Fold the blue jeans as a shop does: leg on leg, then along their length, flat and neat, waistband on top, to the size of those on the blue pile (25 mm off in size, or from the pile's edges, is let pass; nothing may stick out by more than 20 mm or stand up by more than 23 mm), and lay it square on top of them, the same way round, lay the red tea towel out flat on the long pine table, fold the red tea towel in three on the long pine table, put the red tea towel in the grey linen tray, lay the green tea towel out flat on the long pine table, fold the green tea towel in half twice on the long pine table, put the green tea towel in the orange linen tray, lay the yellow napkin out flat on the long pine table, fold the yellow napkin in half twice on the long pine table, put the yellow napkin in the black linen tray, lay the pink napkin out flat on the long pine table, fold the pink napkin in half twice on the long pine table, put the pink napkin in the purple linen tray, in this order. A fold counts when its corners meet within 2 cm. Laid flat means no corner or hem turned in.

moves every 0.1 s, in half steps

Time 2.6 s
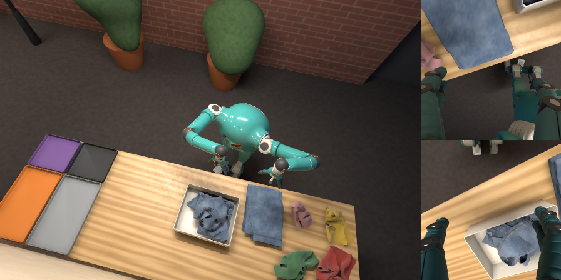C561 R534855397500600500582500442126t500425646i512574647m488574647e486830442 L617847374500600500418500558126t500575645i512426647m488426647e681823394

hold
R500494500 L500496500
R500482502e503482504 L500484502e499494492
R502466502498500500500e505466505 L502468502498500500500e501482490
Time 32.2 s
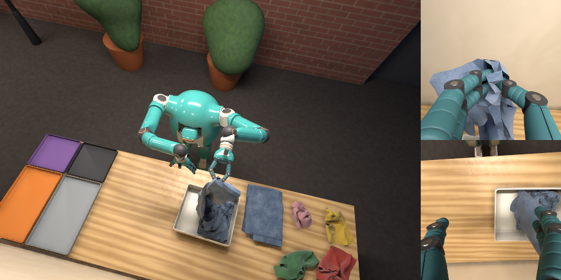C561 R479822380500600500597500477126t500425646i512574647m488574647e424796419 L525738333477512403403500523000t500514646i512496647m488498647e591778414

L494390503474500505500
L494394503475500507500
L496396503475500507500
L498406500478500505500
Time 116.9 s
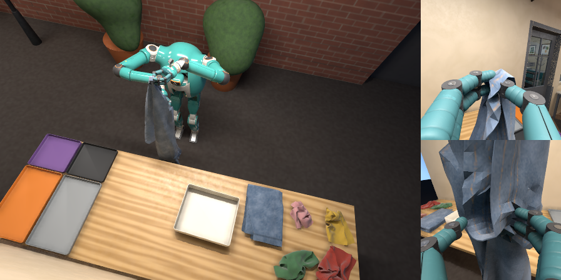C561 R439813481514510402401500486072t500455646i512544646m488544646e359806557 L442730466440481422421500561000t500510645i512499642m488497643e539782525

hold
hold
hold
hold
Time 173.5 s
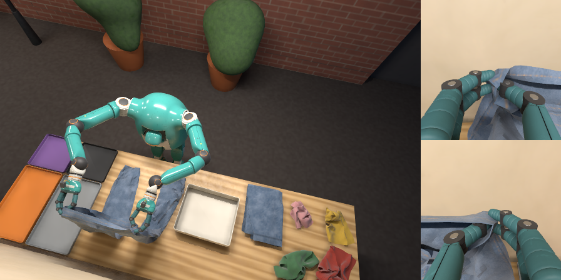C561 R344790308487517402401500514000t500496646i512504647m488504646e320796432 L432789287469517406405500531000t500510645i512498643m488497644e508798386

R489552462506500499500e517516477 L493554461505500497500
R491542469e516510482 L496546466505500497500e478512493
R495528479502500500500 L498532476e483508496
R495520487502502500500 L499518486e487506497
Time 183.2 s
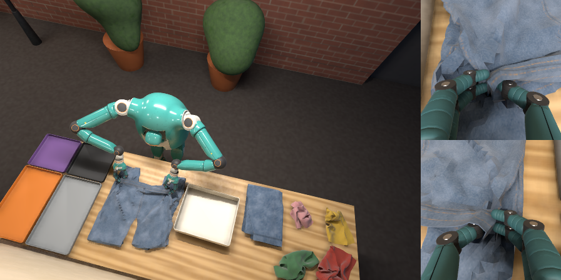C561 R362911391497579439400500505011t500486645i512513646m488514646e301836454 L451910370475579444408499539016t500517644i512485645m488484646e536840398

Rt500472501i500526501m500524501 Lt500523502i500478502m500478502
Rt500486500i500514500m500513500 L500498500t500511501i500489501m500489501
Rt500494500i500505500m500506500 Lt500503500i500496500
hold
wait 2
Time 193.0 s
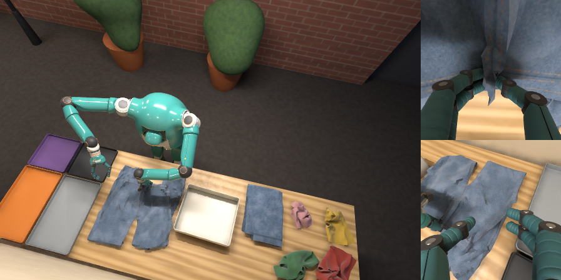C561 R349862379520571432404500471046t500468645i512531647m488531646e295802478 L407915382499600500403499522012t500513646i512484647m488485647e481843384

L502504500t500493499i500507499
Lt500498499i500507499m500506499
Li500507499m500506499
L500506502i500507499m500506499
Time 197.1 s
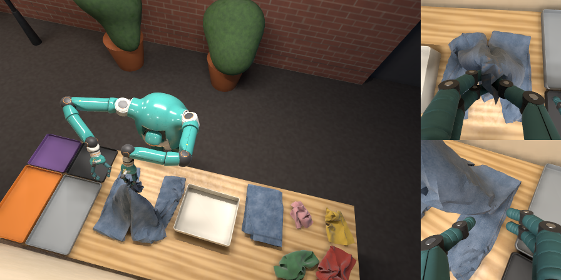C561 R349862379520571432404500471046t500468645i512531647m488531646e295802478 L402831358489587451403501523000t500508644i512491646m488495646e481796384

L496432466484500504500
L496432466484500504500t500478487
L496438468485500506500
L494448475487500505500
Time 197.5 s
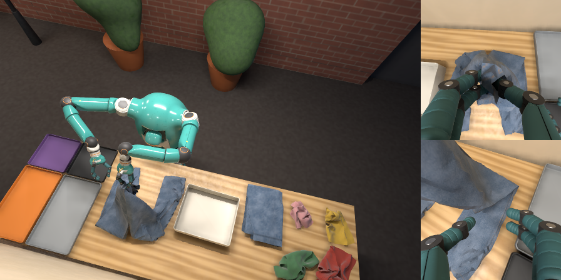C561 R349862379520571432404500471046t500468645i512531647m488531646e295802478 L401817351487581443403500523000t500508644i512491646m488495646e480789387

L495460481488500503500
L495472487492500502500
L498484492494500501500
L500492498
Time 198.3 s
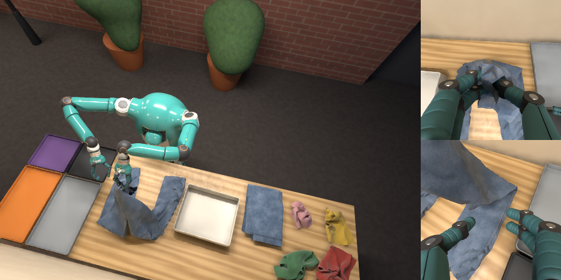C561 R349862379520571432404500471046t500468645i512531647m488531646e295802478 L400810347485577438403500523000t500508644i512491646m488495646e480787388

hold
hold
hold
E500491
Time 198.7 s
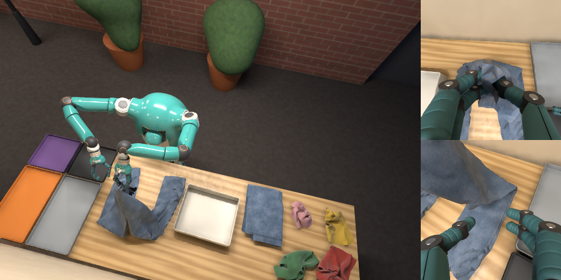C561 R349862379520571432404500471046t500468645i512531647m488531646e295802478 L400810347485577438403500523000t500508644i512491646m488495646e480787388

E500468
E500438
E500415
E500411
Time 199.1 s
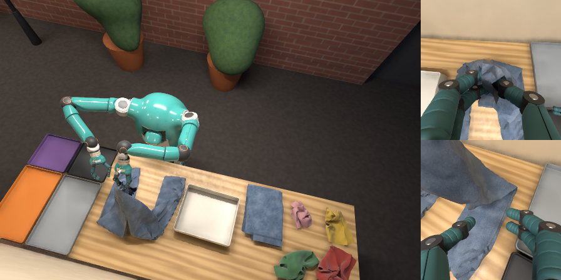C561 R349862379520571432404500471046t500468645i512531647m488531646e295802478 L400810347485577438403500523000t500508644i512491646m488495646e480787388

E500431
hold
hold
hold
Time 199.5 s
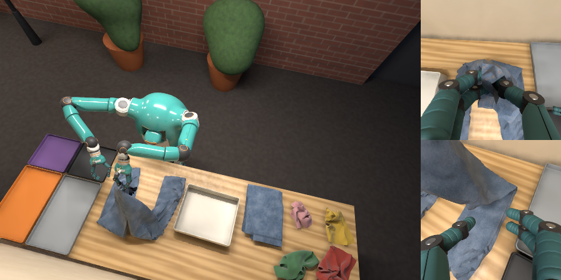C561 R349862379520571432404500471046t500468645i512531647m488531646e295802478 L400810347485577438403500523000t500508644i512491646m488495646e480787388

hold
hold
hold
hold
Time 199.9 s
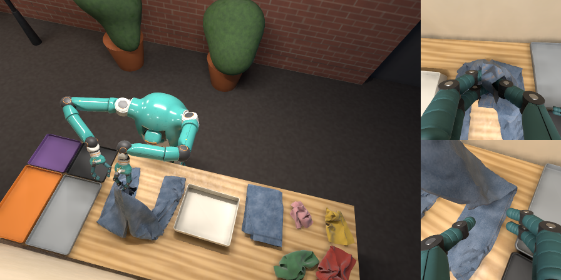C561 R349862379520571432404500471046t500468645i512531647m488531646e295802478 L400810347485577438403500523000t500508644i512491646m488495646e480787388

R500498502498498499500t500491500i500509500m500509500 L500496500501498504500
R502494501t500484500i500516500m500517500 L500494498504494507500
R504492501495498497500t500485500i500515500m500515500 L501490498507490513500
R506488499491498498500 L501488498508488517500
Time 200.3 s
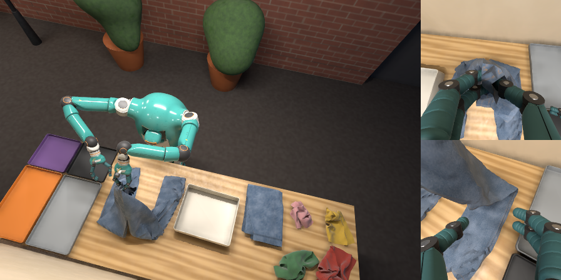C561 R350861379522569431405501470072t500455645i512544647m488544647e295802479 L400809347484578440402495519000t500508644i512491646m488495646e480787388

R504486499489496496500 L505488495511484522500
R506484499488496495500 L507486494512480526500
R508484498486496495500 L507486494515480527500
R510482498486496495500 L505486497515480527500
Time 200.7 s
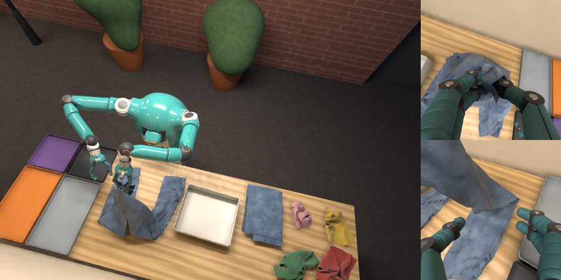C561 R351857379526562426405501468078t500452645i512547647m488547646e295802482 L401807346477580445403476504000t500508644i512491646m488495646e482788387

R510482498488496495500 L507486496514480525500
R510482500488496495500 L509484494512480526500
R508482500486496495500 L507486494515480527500
R508482498486498495500 L505488495515480527500
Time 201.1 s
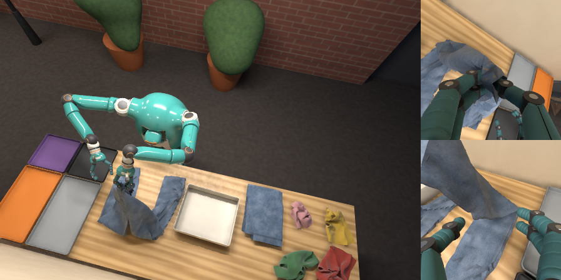C561 R353853378531554421406501465078t500452645i512547647m488547646e294803484 L402804345469581450410458486000t500508644i512491646m488495646e486790386

R508482498486498495500 L507488494514480525500
R510480500486496495500 L507486496514480525500
R510480500488496495500 L507486496515480527500
R508480498488496495500 L505486497513480528500
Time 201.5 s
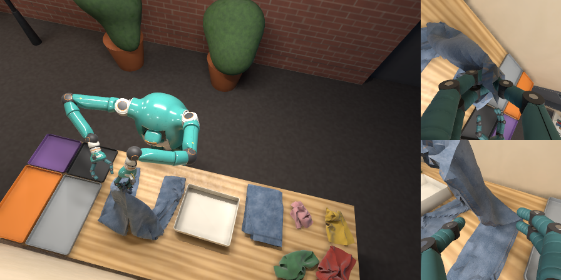C561 R355849378534545417407502462078t500452645i512547647m488547646e294803486 L403802343461579453424444468000t500508644i512491646m488495646e489792385

R508480498486496495500 L507488496513480528500
R508482498486496495500 L507486496515480527500
R508482498486496495500 L507486496514480525500
R508482498488496495500 L507488496514480525500
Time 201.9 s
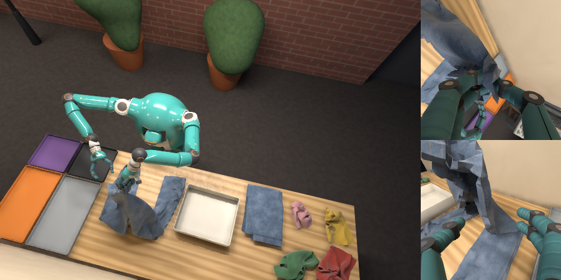C561 R357844377538535415409501460078t500452645i512547647m488547646e294805487 L404799342452576455442435451000t500507644i512491646m488495646e493795385

R510482498488496495500 L505488497514480525500
R510482498486496495500 L505488495515480527500
R510482498486496495500 L505488495515480527500
R508482498488496495500 L505486495514480525500
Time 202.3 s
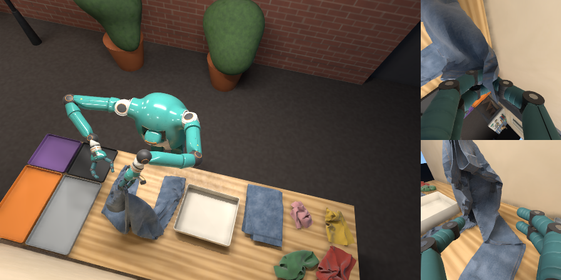C561 R359840377542526413410501457078t500452645i512547647m488547646e293810488 L405797341444570456465432436000t500507644i512491646m488495646e497798384

R506484501489498496500 L505488497511482522500
R506488501489498496500 L504488499509486520500
R506492501 L504492499508490515500
R502496500495498497500 L502496500504492509500
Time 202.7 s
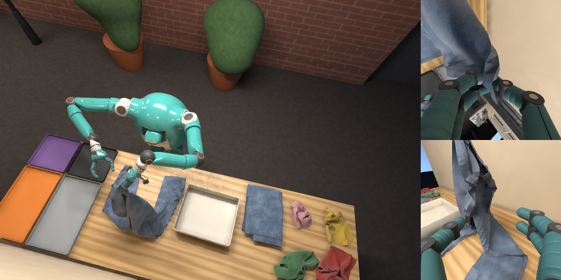C561 R361838377544519412411500455078t500452645i512547647m488547646e292817488 L406795340439565455482433428000t500507644i512491646m488495646e500800384

R502496500
hold
L502496500500500500500
hold
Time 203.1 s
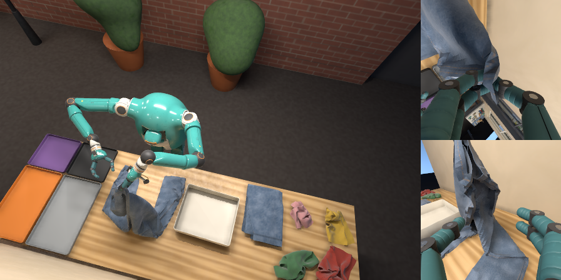C561 R361837377545517412411500454078t500452645i512547647m488547646e292818489 L406795340439565454485434427000t500507644i512491646m488495646e500800384

hold
hold
hold
hold
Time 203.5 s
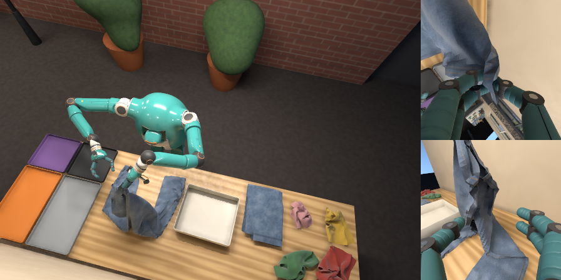C561 R361837377545517412411500454078t500452645i512547647m488547646e292818489 L406795340439565454485434427000t500507644i512491646m488495646e500800384

hold
hold
hold
hold
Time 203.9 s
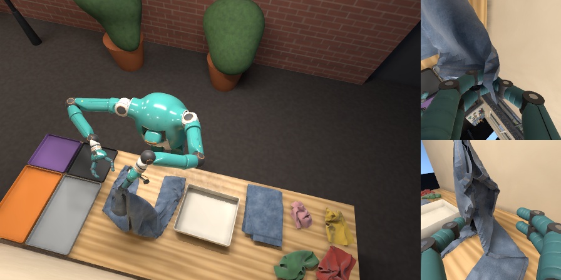C561 R361837377545517412411500454078t500452645i512547647m488547646e292818489 L406795340439565454485434427000t500507644i512491646m488495646e500800384

hold
hold
hold
hold
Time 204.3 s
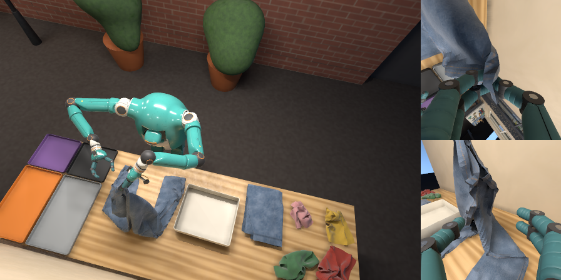C561 R361837377545517412411500454078t500452645i512547647m488547646e292818489 L406795340439565454485434427000t500507644i512491646m488495646e500800384

L500498502
hold
hold
hold
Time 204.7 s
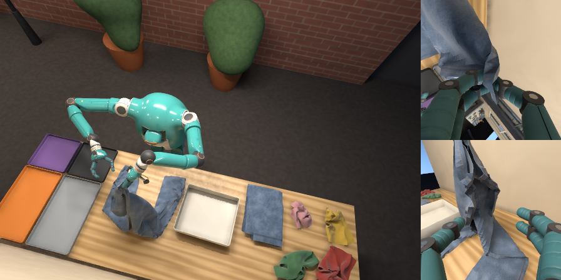C561 R361837377545517412411500454078t500452645i512547647m488547646e292818489 L406795340439565454485434427000t500507644i512491646m488495646e500800384

hold
hold
hold
hold
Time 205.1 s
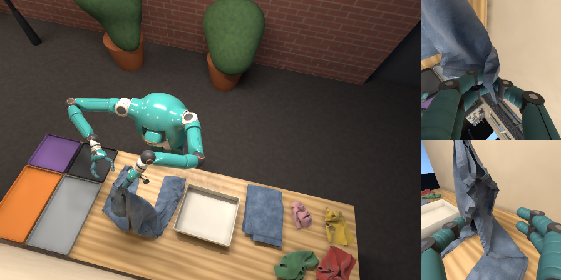C561 R361837377545517412411500454078t500452645i512547647m488547646e292818489 L406795340439565454485434427000t500507644i512491646m488495646e500800384

hold
hold
hold
hold
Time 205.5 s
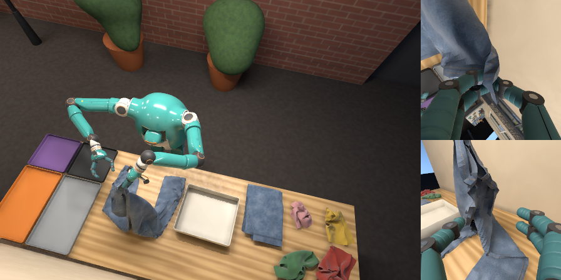C561 R361837377545517412411500454078t500452645i512547647m488547646e292818489 L406795340439565454485434427000t500507644i512491646m488495646e500800384

hold
hold
hold
hold
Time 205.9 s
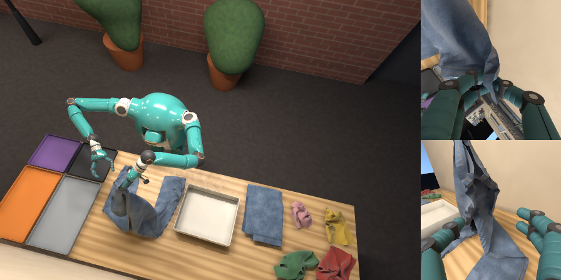C561 R361837377545517412411500454078t500452645i512547647m488547646e292818489 L406795340439565454485434427000t500507644i512491646m488495646e500800384

hold
hold
hold
hold
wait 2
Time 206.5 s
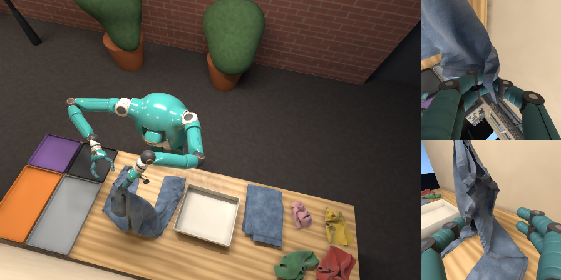C561 R361837377545517412411500454078t500452645i512547647m488547646e292818489 L406795340439565454485434427000t500507644i512491646m488495646e500800384

hold
hold
hold
hold
hold
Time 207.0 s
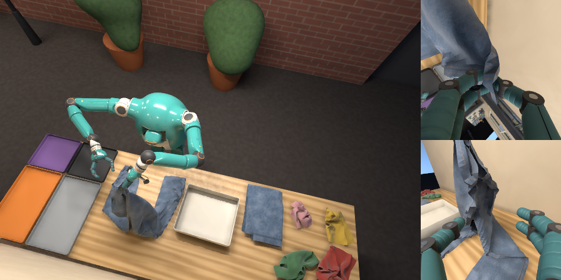C561 R361837377545517412411500454078t500452645i512547647m488547646e292818489 L406795340439565454485434427000t500507644i512491646m488495646e500800384

hold
hold
hold
hold
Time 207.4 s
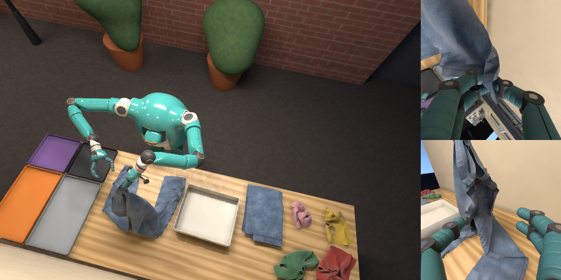C561 R361837377545517412411500454078t500452645i512547647m488547646e292818489 L406795340439565454485434427000t500507644i512491646m488495646e500800384

hold
hold
hold
hold
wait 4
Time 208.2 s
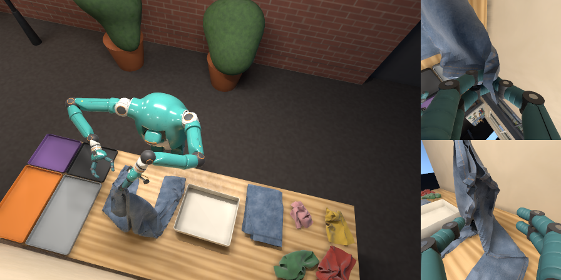C561 R361837377545517412411500454078t500452645i512547647m488547646e292818489 L406795340439565454485434427000t500507644i512491646m488495646e500800384

hold
hold
hold
hold
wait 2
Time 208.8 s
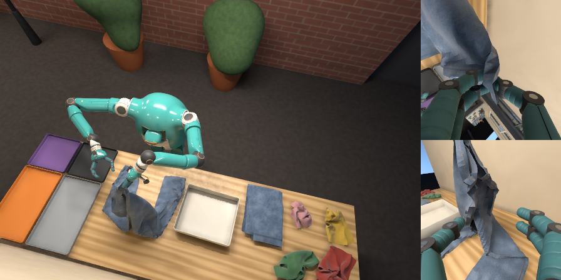C561 R361837377545517412411500454078t500452645i512547647m488547646e292818489 L406795340439565454485434427000t500507644i512491646m488495646e500800384

Re499510502
Re499520502
Re499528502
Re499532502
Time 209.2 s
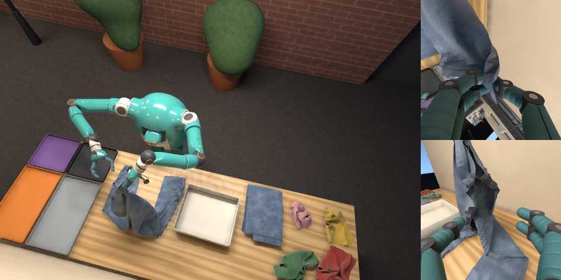C561 R361837377545517412411500454078t500452645i512547647m488547646e292822489 L406795340439565454485434427000t500507644i512491646m488495646e500800384

Re500534502
Re500536502
Re502540501
Re502548500
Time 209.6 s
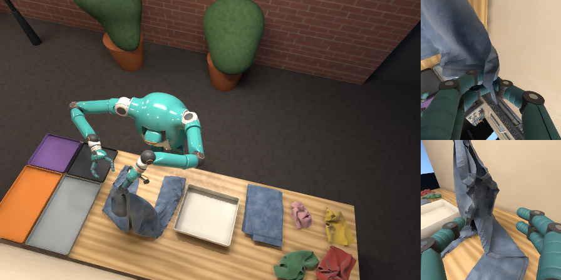C561 R361837377545517412411500455078t500452645i512547647m488547646e292830489 L406795340439565454485434427000t500507644i512491646m488495646e500800384

Re504550499
Re507558496
Re511564495
Re517570494
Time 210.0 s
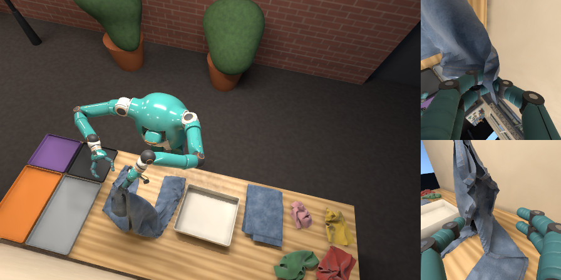C561 R361837377545517412411500454078t500452645i512547647m488547646e293842488 L406795340439565454485434427000t500507644i512491646m488495646e500800384

Rt500496500i500504500m500505500e518566490
R499494496500498502500t500490500i500510500m500510500e508524490
R500492490503492503500e493478487
R498476484503488505500m500506500e486440483
